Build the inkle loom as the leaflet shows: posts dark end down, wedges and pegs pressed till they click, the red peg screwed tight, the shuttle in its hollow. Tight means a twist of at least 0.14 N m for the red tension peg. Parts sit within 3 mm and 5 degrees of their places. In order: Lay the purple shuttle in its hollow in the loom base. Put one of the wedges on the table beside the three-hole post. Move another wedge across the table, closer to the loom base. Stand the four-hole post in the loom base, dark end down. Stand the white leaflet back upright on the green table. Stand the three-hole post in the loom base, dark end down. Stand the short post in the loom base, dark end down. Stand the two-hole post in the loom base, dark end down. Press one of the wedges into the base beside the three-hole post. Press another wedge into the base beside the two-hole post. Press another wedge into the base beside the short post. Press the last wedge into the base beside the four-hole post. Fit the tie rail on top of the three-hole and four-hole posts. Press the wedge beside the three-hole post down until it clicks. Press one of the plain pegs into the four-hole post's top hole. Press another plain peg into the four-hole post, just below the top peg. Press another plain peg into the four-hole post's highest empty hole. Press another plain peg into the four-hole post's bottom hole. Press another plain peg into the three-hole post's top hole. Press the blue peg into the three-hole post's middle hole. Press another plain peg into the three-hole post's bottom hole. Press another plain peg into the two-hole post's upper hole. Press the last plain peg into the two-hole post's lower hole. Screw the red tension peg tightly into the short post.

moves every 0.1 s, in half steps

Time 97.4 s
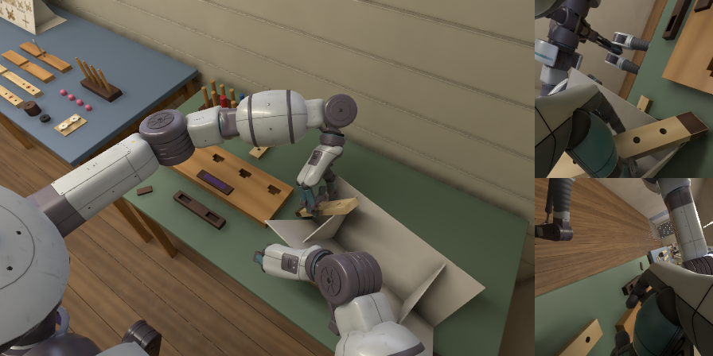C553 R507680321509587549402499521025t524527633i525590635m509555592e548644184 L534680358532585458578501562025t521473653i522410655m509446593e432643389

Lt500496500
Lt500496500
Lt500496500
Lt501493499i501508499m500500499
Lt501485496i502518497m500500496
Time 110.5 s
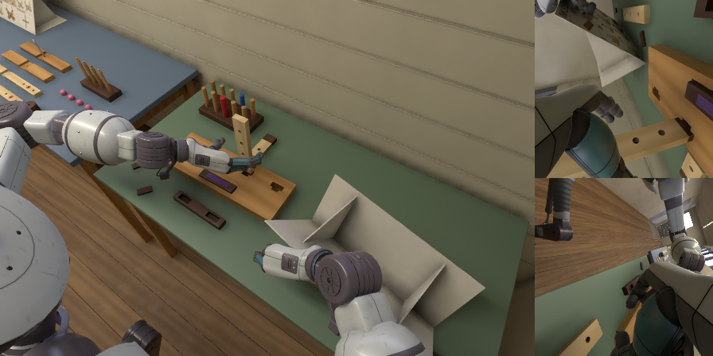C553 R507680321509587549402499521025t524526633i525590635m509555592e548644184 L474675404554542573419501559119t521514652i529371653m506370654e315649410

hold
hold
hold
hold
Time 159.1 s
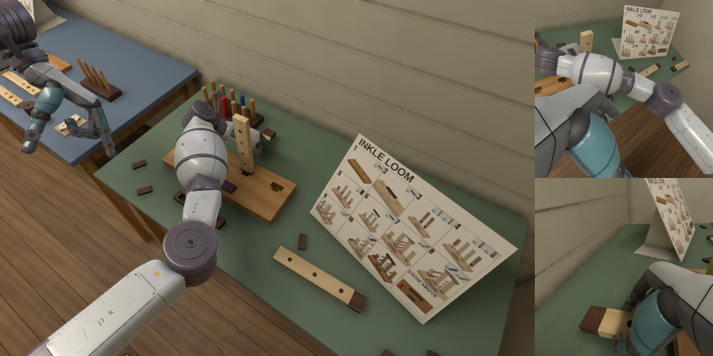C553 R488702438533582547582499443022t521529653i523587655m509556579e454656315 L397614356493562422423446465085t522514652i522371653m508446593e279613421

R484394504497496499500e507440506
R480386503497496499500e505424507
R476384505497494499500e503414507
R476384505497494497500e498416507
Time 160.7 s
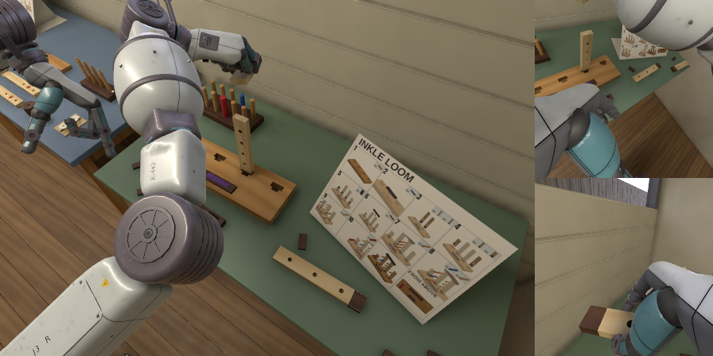C553 R483613419530585543594479474022t521529653i523587654m509556579e465597296 L397614356493561421423446465085t522514652i522371653m508446593e279613421

R512406429488476492500t504525493e532448420
R507406429488474490500e529450417
R500408427485472489500e529466423
R494408427485472489500
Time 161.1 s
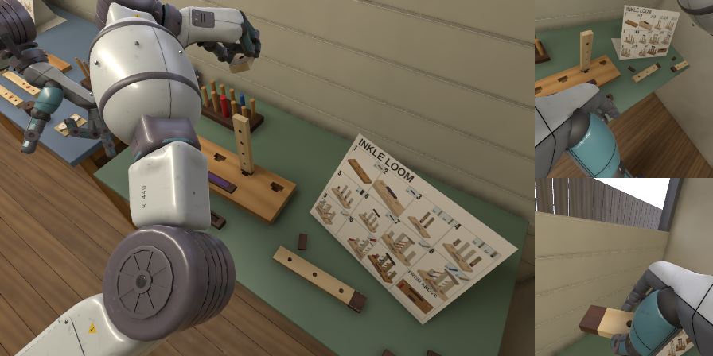C553 R484594405530587540595470494022t522529653i523587654m509556579e471587280 L397614356493561421423446465085t522514652i522371653m508446593e279613421

R486410428485472489500
R480410429485470489500
R475414428482468487500e508458424
R474420426482468487500e507462423
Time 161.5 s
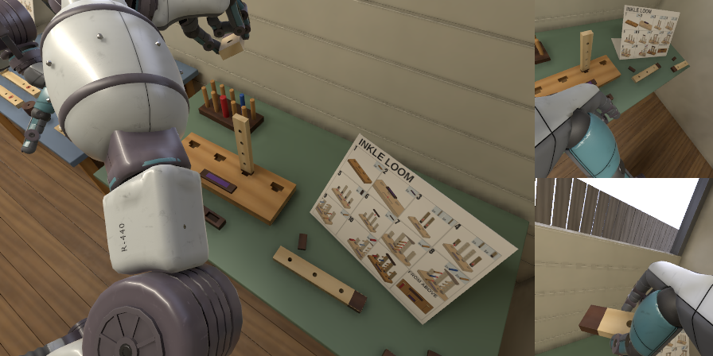C553 R480577391529588537591462517022t522529653i523587654m509556579e474581265 L397614356493561421423446465085t522514652i522371653m508446593e279613421

R476436424482466487500e511474421
R479452422482466487500e518492423
R488476421482466487500e531522429
R494496421482466487500e538540430
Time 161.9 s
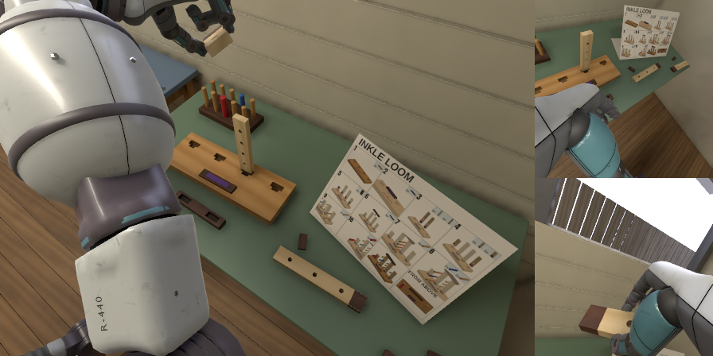C553 R476568375530589533580457542022t522529653i523587654m509556579e478578250 L397614356493562422423447465085t522514652i522371653m508446593e279613421

R504524419482466487500
R510546419482466487500
R515564420483468489500
R517574425483470489500e529558401
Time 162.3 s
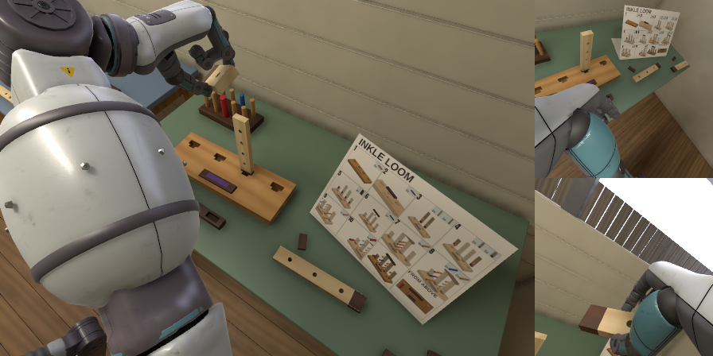C553 R478577358532590530564456563022t522529653i523587654m509556579e485589233 L397614356493562422423446465085t522514652i522371653m508446593e279613421

R516570434484474491500
R514560446486478492500
R509546460490484497500
R507534474495488498500
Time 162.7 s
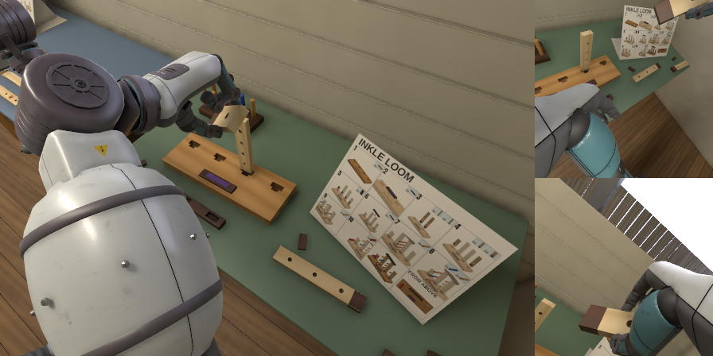C553 R480589348533590527552459575022t522529653i523587654m509556579e489598217 L397614355493562422423446465085t522514652i522371653m508446593e279613421

R504516488
R502506495498498501500
hold
hold
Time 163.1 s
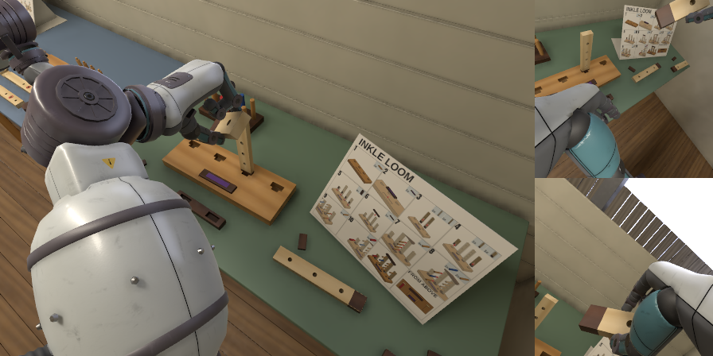C553 R481590347533591527550459576022t522529653i523587654m509556579e489600215 L397614356493562422423446465085t522514652i522371653m508446593e279613421

hold
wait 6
L514510493502500495500t499492502i499508502
L532522482505500492500t499489502i499512502
L551536472508500486500t500486501i500514501
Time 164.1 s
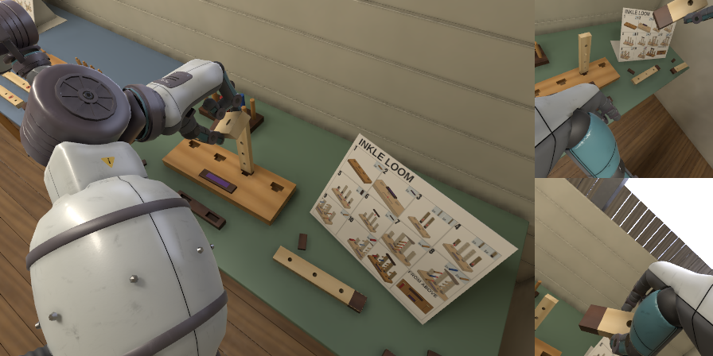C553 R481590347533591527550459576022t522529653i523587654m509556579e489600215 L400616354494563423422449464076t521508653i521378655m508446593e280613422

L564546465510498481500t500488500i500512500
L574554459511498477500t500490500i500510500e537500507
L579558455512498476500t500491500i500510500
L581560455514498474500t500490500i500511500
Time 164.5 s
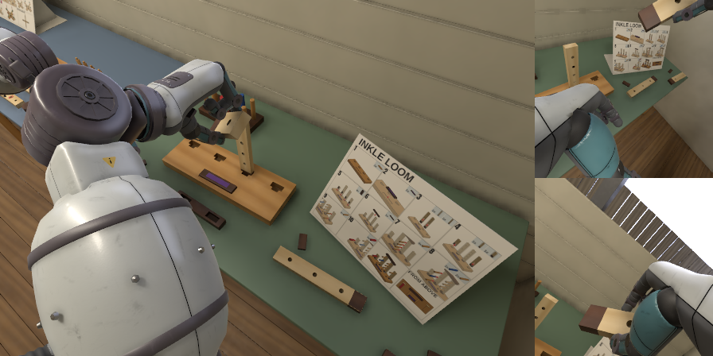C553 R481590347533591527550459576022t522529653i523587654m509556579e489600215 L414627347503569428416463461055t521494653i521392655m508446593e289613423

R500500500 L583562454514498474500t500489500i500510500
L584562456514496474500t500491500i500504500e565506508
L583562454512496474500t500497500i500503500e570504506
L582562452513496472500t500498500e574508504
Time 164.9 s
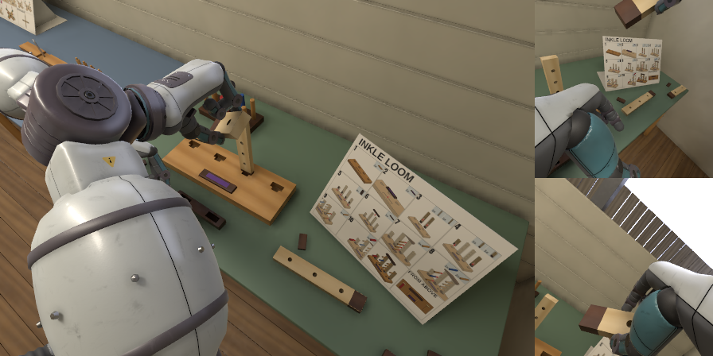C553 R481590347533591527550459576022t522529653i523587654m509556579e489600215 L430638339514574434412479458040t521484653i521401655m508446593e303614425

Rt502525494 L582562452513498472500t500497500i500506500e582512501
L583562454514498474500t500500499i500501500
L584562456514496474500t500498500i500502500
L584562456512496474500t500501500i500498500
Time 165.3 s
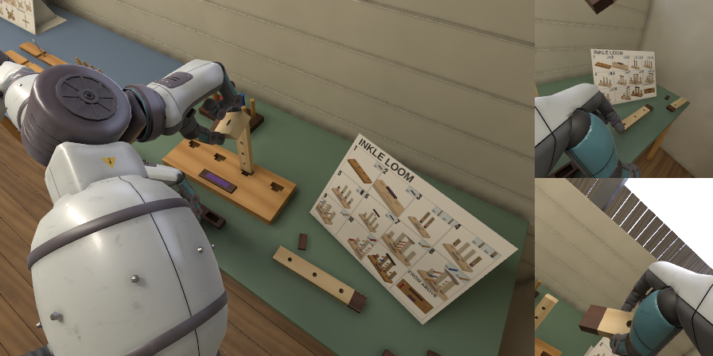C553 R481590347533591527550459576022t522529653i523587654m509556579e489600215 L449652330529576442410501456037t521482653i522404655m508446593e321618425

L584562456512496476500e602558492
L585562460511494479500e603560485
L588562461512492481500e607566477
L591564464511490483500e608570470
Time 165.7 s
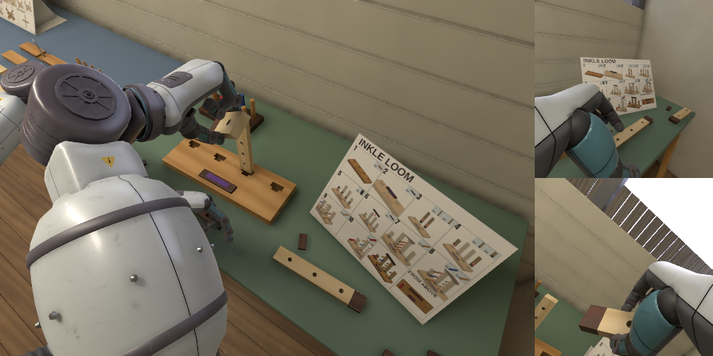C553 R481590347533591527550459576022t522529653i523587654m509556579e489600215 L466664322541575449413517455038t521482653i522402655m508446593e341629422

L592560466510490486500e603566466
L593560469507488491500e602558458
L595558473507486495500e599552452
L598558476506482500500e601542445
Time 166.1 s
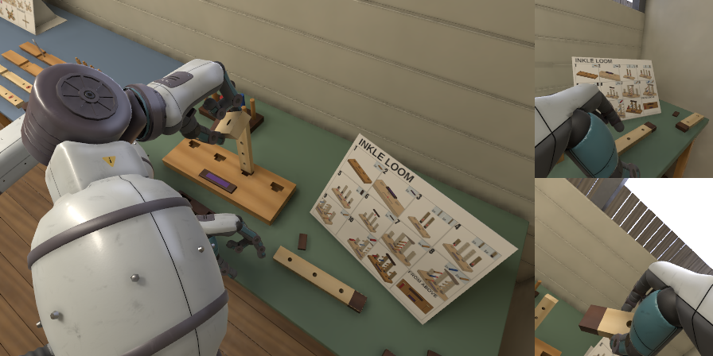C553 R481590347533591527550459576022t522529653i523587654m509556579e489600215 L485676316549576456417525450038t521483653i522402655m508446593e361640414

L599556480506480504500e598534442
L603554485504476509500e599522435
L603552491501474515500e597512429
L604548497501470519500e595504424
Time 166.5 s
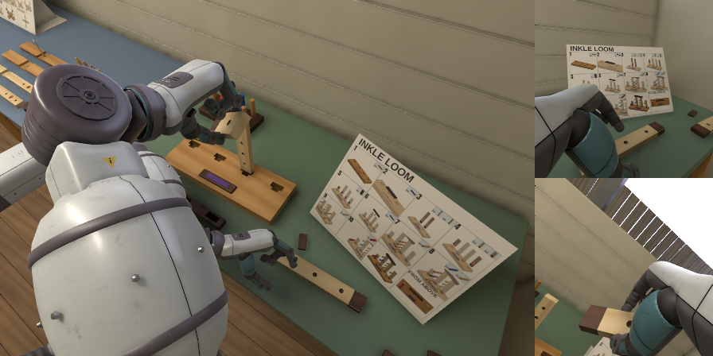C553 R481590347533591527550459576022t522529653i523587654m509556579e489600215 L502686313550579464422522441038t521483653i522402655m508446593e381645402

L601544501500468523500e591500419
L597542502498468524500e589500413
L595540503496470525500e582500412
L583536505498474522500e571502416
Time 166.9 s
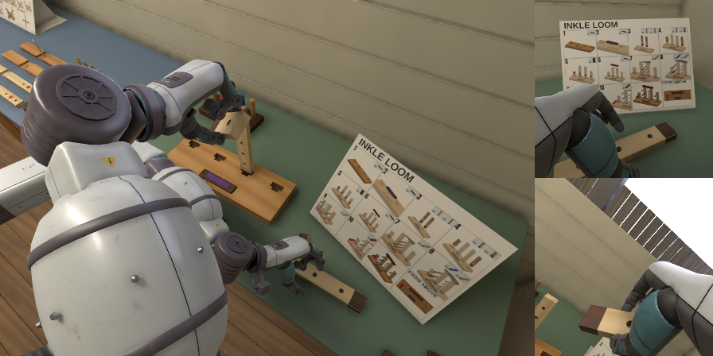C553 R481590347533591527550459576022t522529653i523587654m509556579e489600215 L524696313542587472435508425038t521483653i522402655m508446593e398645386

L570528504498478518500e559502424
L551520504499482513500
L536516504499486509500
L520506503
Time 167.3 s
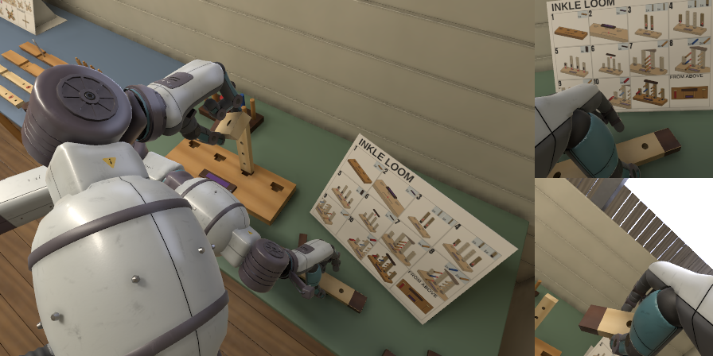C553 R481590347533591527550459576022t522529653i523587654m509556579e489600215 L535701314535590475444500417038t521483653i522402655m508446593e407646373

hold
hold
hold
hold
L502508499501500502500
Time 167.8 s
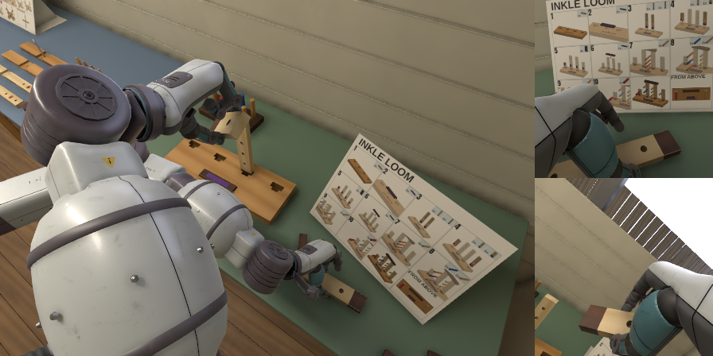C553 R481590347533591527550459576022t522529653i523587654m509556579e489600215 L536701314536590476445500417038t521483653i522402655m508446593e408646372

L502514499
L502518499
L504516499
L504516499
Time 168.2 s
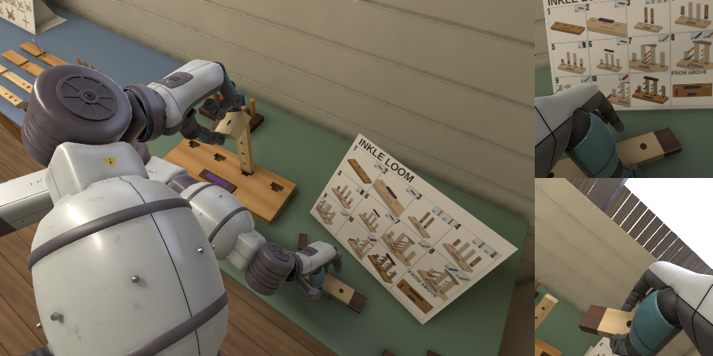C553 R481590347533591527550459576022t522529653i523587654m509556579e489600215 L537704314535591476445500417038t521483653i522402655m508446593e408648371

L503516497502500499500
L501512497
hold
hold
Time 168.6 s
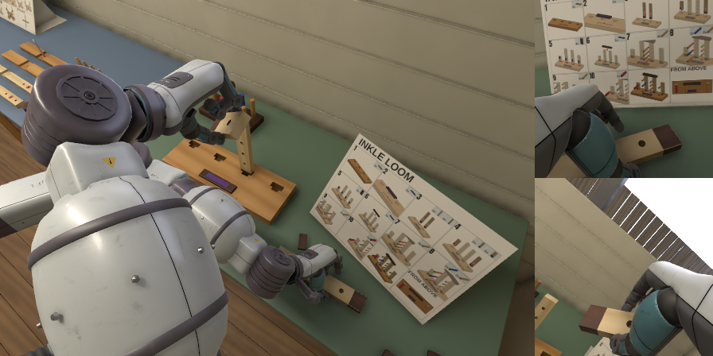C553 R481590347533591527550459576022t522529653i523587654m509556579e489600215 L537706313535591477445500417038t521483653i522402655m508446593e409649371

Rt501525493
hold
L500502500
L500506500498502501500e497498503
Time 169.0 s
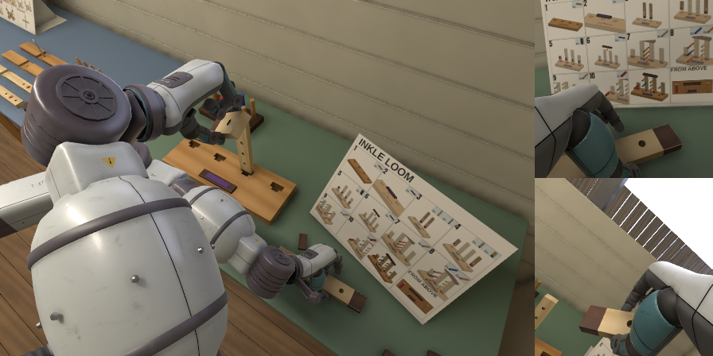C553 R481590347533591527550459576022t521529653i523587654m509556579e489600215 L537707313535591477445500417038t521483653i522402655m508446593e409649371

L498510501e497500503
L499510503e497502503
L500510500e498510501
L500508500e496516501
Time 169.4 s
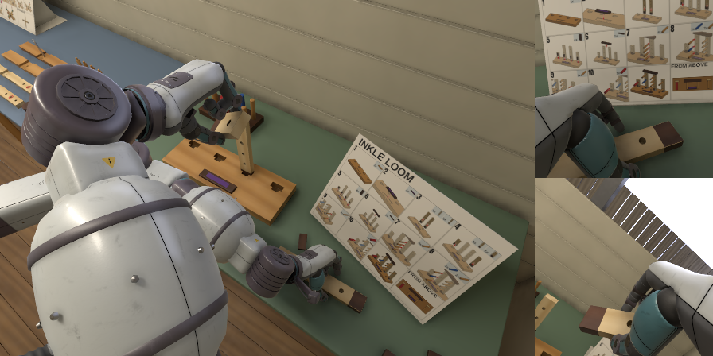C553 R481590347533591527550459576022t521529653i523587654m509556579e489600215 L537708313535591476444500417038t521483653i522402655m508446593e408650371

L500506500e497524499
L500506500e496528500
L500506500499500498500e497524499
L500506500e496514501
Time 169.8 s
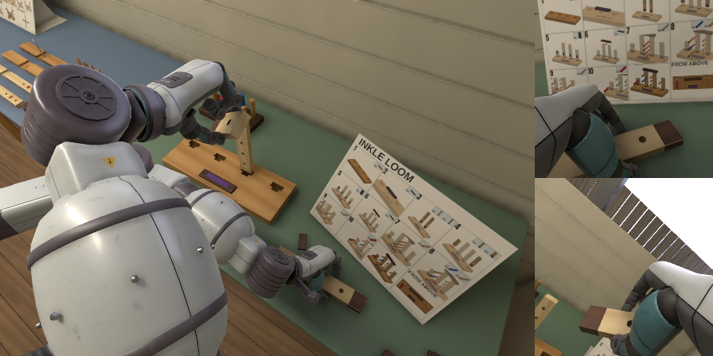C553 R481590347533591527550459576022t521529653i523587654m509556579e489600215 L537709314535590476444500417038t522483653i522402655m508446593e408655371

L500500500500500500500e502498499
Lt500499500
Lt499499500
hold
hold
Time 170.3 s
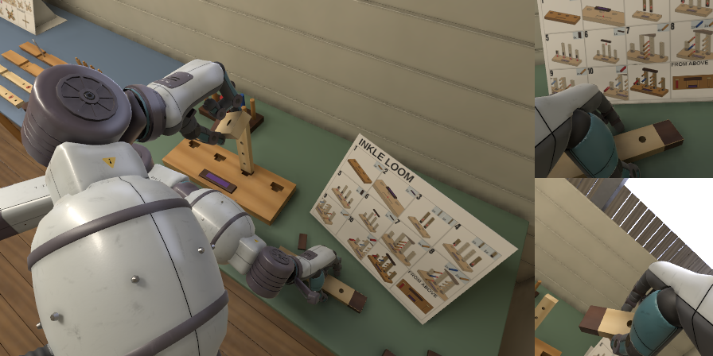C553 R481590347533591527550459576022t521529653i523587654m509556579e489600215 L537709313535591476444499417038t521482653i522402655m508446593e408654371

hold
hold
L500498500
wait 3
Lt500497500i500504500
Rt503525494 Lt500495500i500505500
Li500505500
Lt500496500i500505500
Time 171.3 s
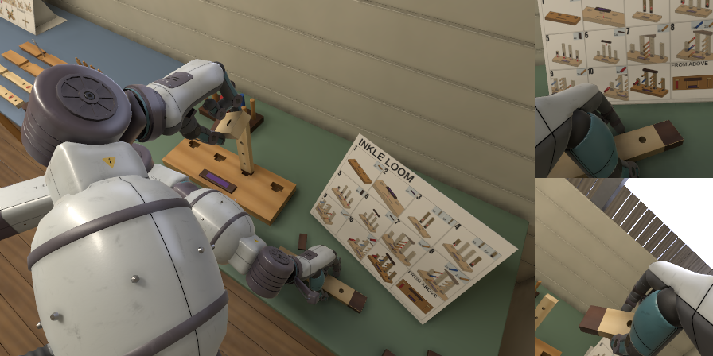C553 R481590347533591527550459576022t521529653i523587654m509556579e489600215 L537709313535591476444500417032t521478653i522406655m508446593e408654371

Lt500496500i500505500
Lt500496500i500505500
Lt501496500i501505500
Lt501496500i501505500
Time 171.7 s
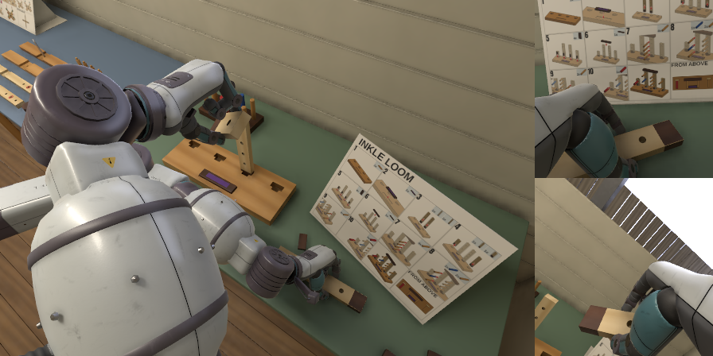C553 R481590347533591527550459576022t521529653i523587654m509556579e489600215 L537709313535591476444500417026t521475653i522412655m508446592e408654371

Lt500501500i500502500
Lt501491498i501509498m500500499
Lt501481496i502518496m500500496
Lt502473493i504525492
Li504524493m500500496
Lt502474494i504525493m500500496
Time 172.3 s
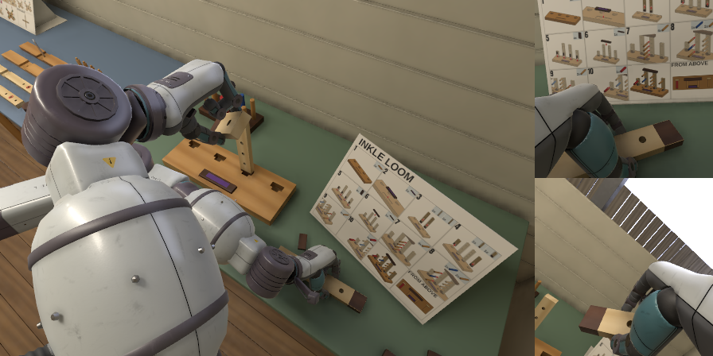C553 R481590347533591527550459576022t521529653i523587654m509556579e489600215 L537709313535591476444500417022t521472653i523414654m509446589e408654371

Lm500500496
Lm500500496
Lm500500496
L500496500
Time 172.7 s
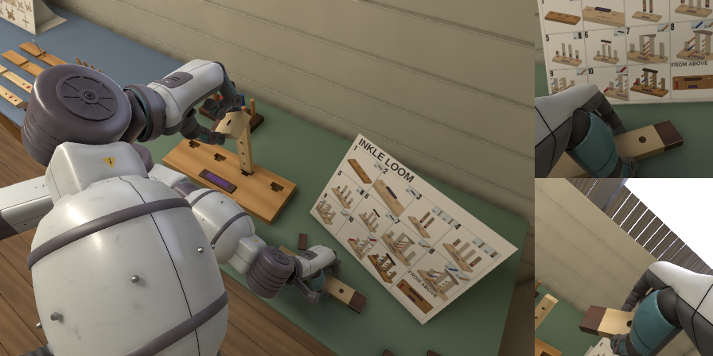C553 R481590347533591527550459576022t521529653i523587654m509556579e489600215 L537709313535591476444499417022t521472653i523414655m509446583e408654371

L500478500m500500496
L496458501502500499500
L481436507504504500500e493460520
L460426513510510505500m500498498e485446533
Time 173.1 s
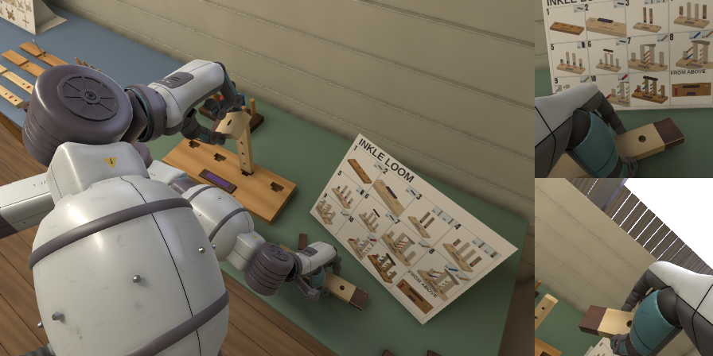C553 R481590347532591527550459576022t521529653i523587654m509556579e489600215 L536702314535591477443501418022t521472653i523414655m509446580e407651373

L436424524516516509500e470438552
L418432531519522512500e459438562
L407440537523524515500e452438565
L405446538523526515500e447438563
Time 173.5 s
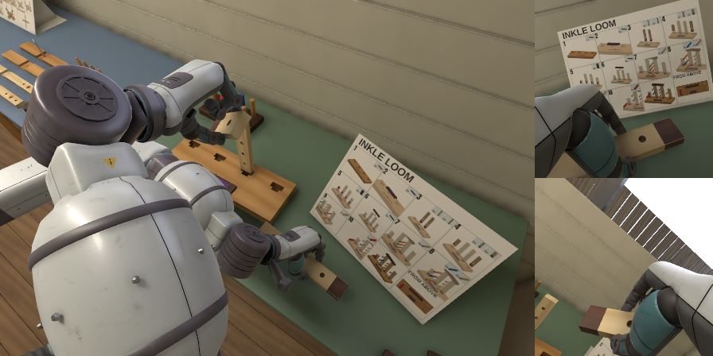C553 R481590347533591527550459576022t521529653i523587654m509556579e489600215 L520689320527595485433507426023t521472653i523414655m509444578e400639384

Rt504525493 L404450540523528517500e440438563
L406454546525528516500e439440559
L407456554525528514500e433446559
L411458559524530512500e424448560
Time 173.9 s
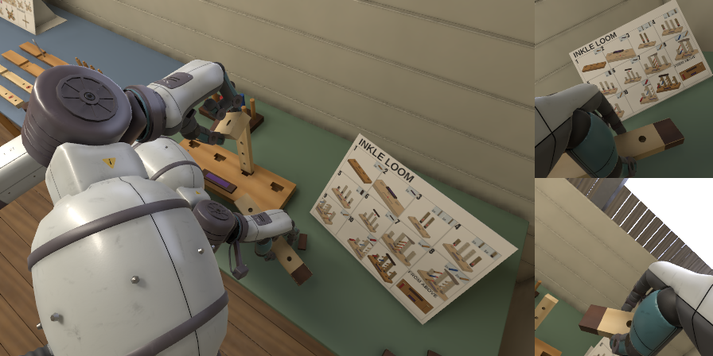C553 R481590347533591527550459576022t523529653i523587654m509556579e489600215 L501680329516599497420512442023t521472653i523414655m509444578e387627396

L414460566524530512500e416452561
L415464570526530512500e413458558
L419466575526532512500e406460557
L423470578525532510500e401464554
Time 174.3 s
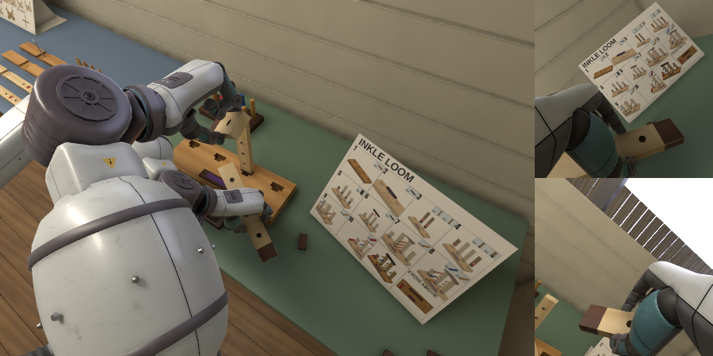C553 R481590347533591527550459576022t523529653i523587654m509556579e489600215 L484672343511599511408514462023t521472653i523414655m509444578e370619408

L427472585524532508500e399468549
L428478587524532508500t504474494e395480546
L433476589524532506500e388484544
L436480592526532505500e390486537
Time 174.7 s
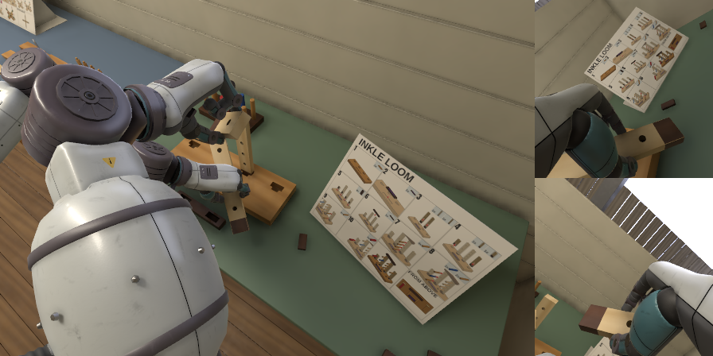C553 R481590347533591527550459576022t523529653i523587654m509556579e489600215 L472668358511596524403515483023t522472653i523414655m509444578e349614417

L442484596527530503500e390494533
L448486601526530501500e387502529
L453496603527528498500e393510523
L461500607528528496500e393518521
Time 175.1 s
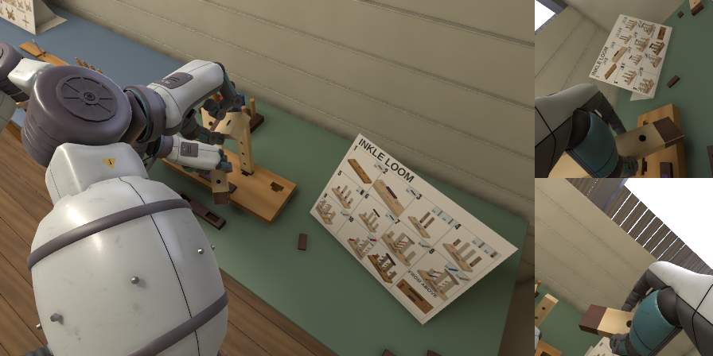C553 R481590347533591527550459576022t523529653i523587654m509556579e489601215 L460665381518590540402515510023t523472653i523414655m509444578e326614423

L468502608528528494500t501474493e399518515
L473504610528528494500
L476514612529526491500
L483514613528526489500
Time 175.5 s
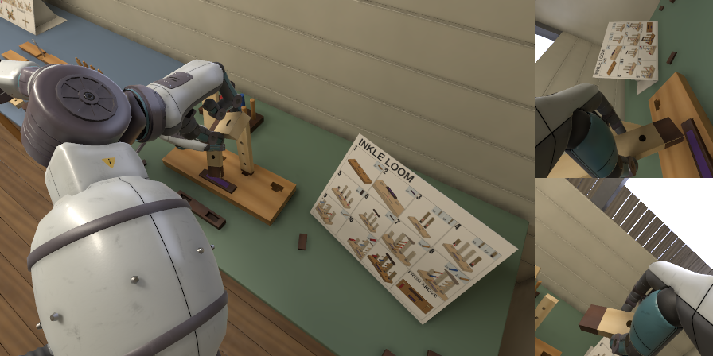C553 R481590347533591527550459576022t523529653i523587654m509556579e489600215 L455665404531580552407515532023t522472653i523414655m509444578e307619426

Rt501525494 L485522613527524488500e423526501
L487524607526524488500
L487532584522520492500
L490540559515514494500
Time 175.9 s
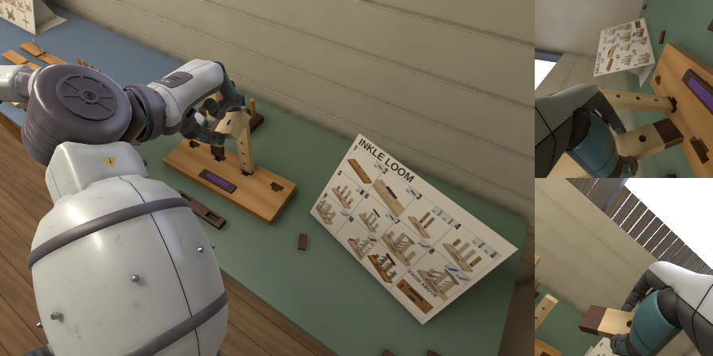C553 R481590347533591527550459576022t522529653i523587654m509556579e489600215 L453669423544568558414515548023t522472653i523414655m509444578e295624426

L496542529
L500536513504502499500
L500520500
hold
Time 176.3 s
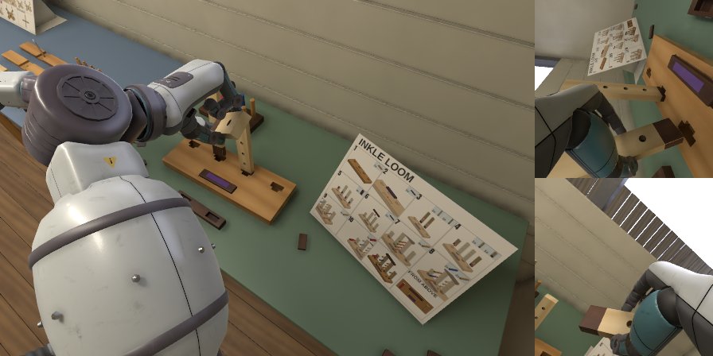C553 R481590347533591527550459576022t522529653i523587654m509556579e489600215 L452677429548564559416514553023t522472653i523414655m509444578e293628426

L499498498
hold
hold
L500502500
